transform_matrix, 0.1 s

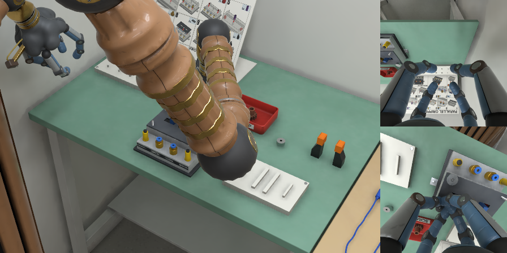R 558 -53 76, -2 1 -100, 28 96 0, 0, tips 0 -14 176, 8 -7 173, 13 3 170, 1 14 169. L 380 304 221, 46 6 -88, -72 61 -33, 50, tips 0 35 179, 35 0 179, 0 -35 179, -34 0 179. Base. Camera -349 -800 1102, 56 50 -66, 67 -74 0
right matrix: -0.958 0.284 -0.024 0.558 0.284 0.959 0.011 -0.053 0.026 0.004 -1.000 0.076; gripper: 0.000; thumb: 0.000 -0.014 0.176; index: 0.008 -0.007 0.173; middle: 0.013 0.003 0.170; ring: 0.001 0.014 0.169
left matrix: -0.520 -0.718 0.462 0.380 -0.788 0.612 0.064 0.304 -0.329 -0.330 -0.885 0.221; gripper: 0.050; thumb: 0.000 0.035 0.179; index: 0.035 0.000 0.179; middle: 0.000 -0.035 0.179; ring: -0.034 0.000 0.179
base: 0.000 0.000 0.000

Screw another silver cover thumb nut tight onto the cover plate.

right matrix: -0.809 0.588 -0.006 0.566 0.588 0.809 0.006 -0.058 0.009 0.002 -1.000 0.078; thumb: 0.000 0.007 0.161; index: -0.020 0.000 0.152; middle: 0.000 -0.019 0.153; ring: 0.020 -0.001 0.152
left matrix: -0.520 -0.718 0.462 0.381 -0.788 0.613 0.065 0.304 -0.330 -0.330 -0.885 0.221; gripper: 0.049; thumb: 0.000 0.034 0.178; index: 0.035 0.000 0.178; middle: 0.000 -0.034 0.178; ring: -0.034 0.000 0.178
